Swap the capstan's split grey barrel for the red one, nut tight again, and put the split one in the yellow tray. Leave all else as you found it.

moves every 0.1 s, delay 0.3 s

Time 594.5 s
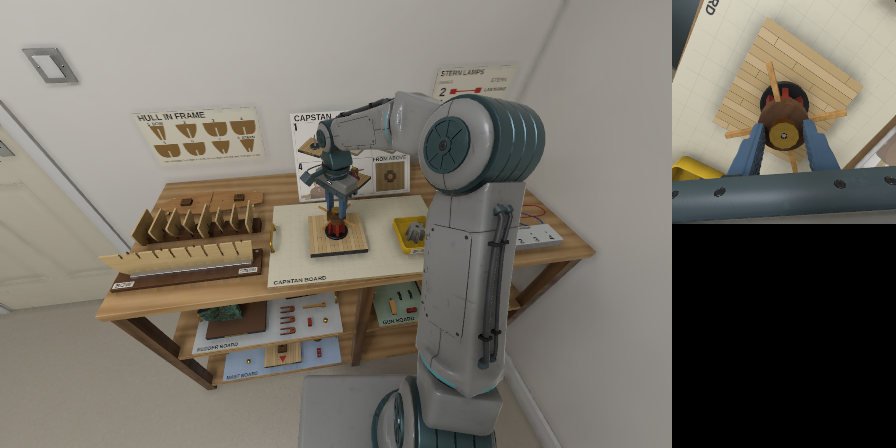C545 R499625387500600500417500556038e539536315

R500500500499442500500e517508509
R500500500499441500500
R500500500500441500500
R500500499500442500500
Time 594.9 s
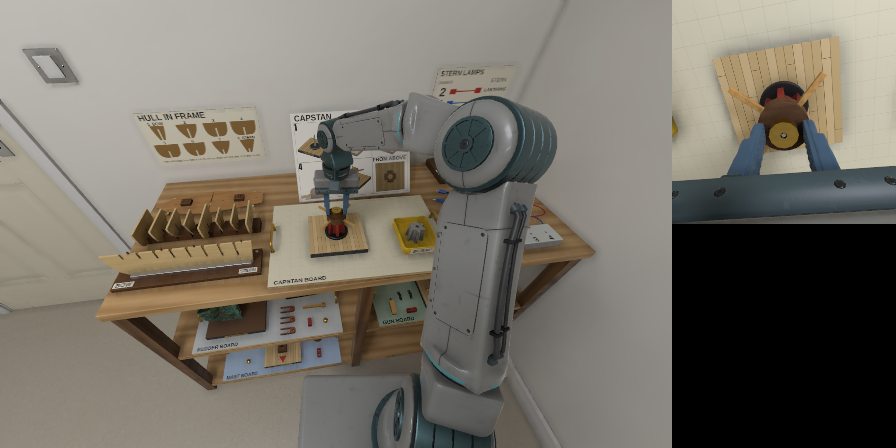C545 R499625387500600500403500477038e545539318

R500500500500442500500e519512510
R500500501500441501500
R501500500500441501500
R500500499500442500500
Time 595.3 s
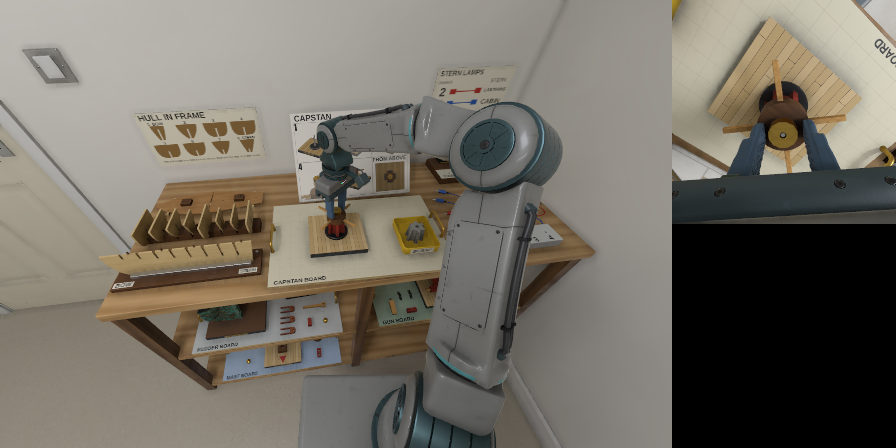C545 R499626387501600500451500413038e552542321

R500500500500442500500
R500501501500442500500e517518513
R500500500500442500500
R500500500500444500500
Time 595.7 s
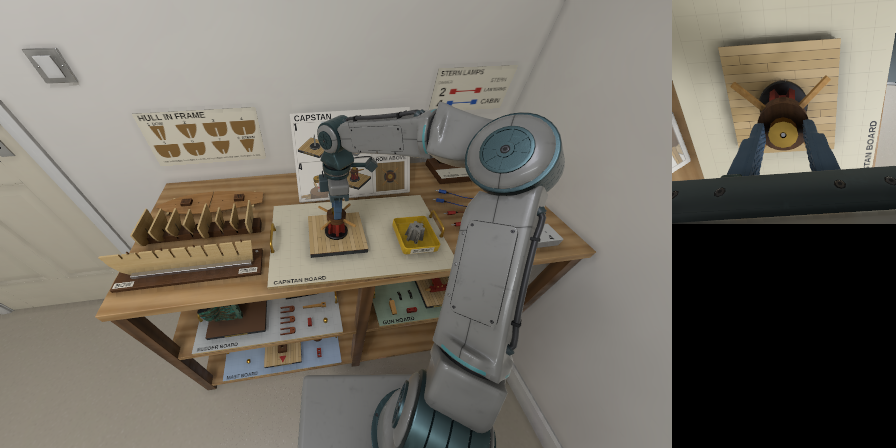C545 R499625387500600500532500405038e559548325

R500500500500456500500
R500501500500470500462e508511507
R500500500500485500500
hold
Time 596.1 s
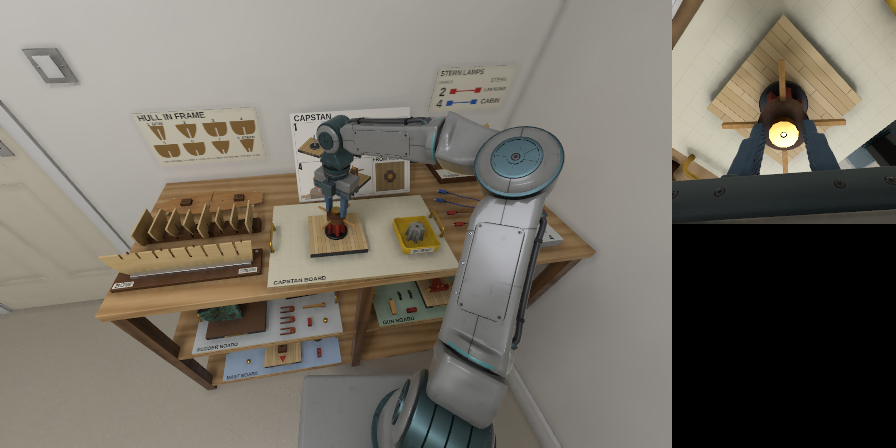C545 R499625387500600500590500457038e565554330

hold
R500500500500504500500
R500500500500524500500
R500500500500546500500
